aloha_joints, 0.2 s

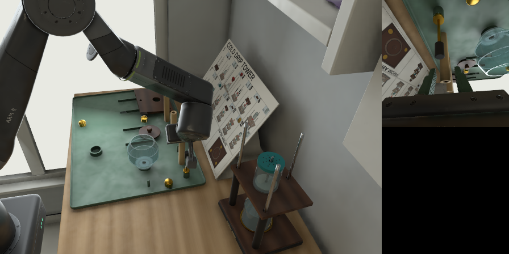R joints -12 46 80 50 56 -107, 571 209 111, 1 64 -76, -100 1 0, 36. Torso joints 511. Base. Camera 416 -498 734, 19 76 -62, 97 -22 3
[-0.210, 0.810, 1.388, 0.866, 0.972, -1.869, 0.33, 0.511, 0.000, 0.000, 0.000]

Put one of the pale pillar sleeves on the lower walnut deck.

[-0.209, 0.812, 1.383, 0.861, 0.981, -1.871, 0.00, 0.511, 0.000, 0.000, 0.000]
